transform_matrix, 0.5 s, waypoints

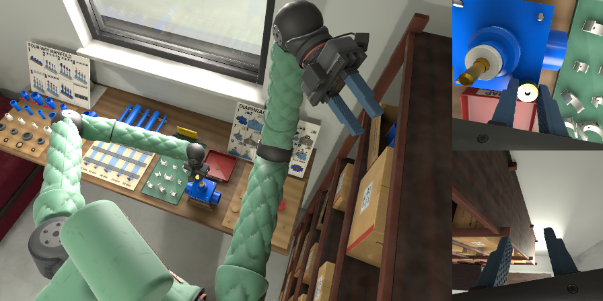R 423 -305 1091, -63 -76 -13, 4 -19 98, 40. L 654 186 114, 0 0 -100, -1 100 0, 23. Base. Camera 46 -250 1482, 49 23 -84, 44 -90 1
right matrix: 0.774 0.036 -0.633 0.423 -0.615 -0.195 -0.764 -0.305 -0.151 0.980 -0.128 1.091; gripper: 0.040
left matrix: -1.000 -0.013 -0.001 0.654 -0.013 1.000 -0.001 0.186 0.001 -0.001 -1.000 0.114; gripper: 0.023
base: 0.000 0.000 0.000

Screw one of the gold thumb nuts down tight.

left matrix: -0.420 0.907 -0.002 0.654 0.907 0.420 -0.001 0.186 0.000 -0.003 -1.000 0.115; gripper: 0.015
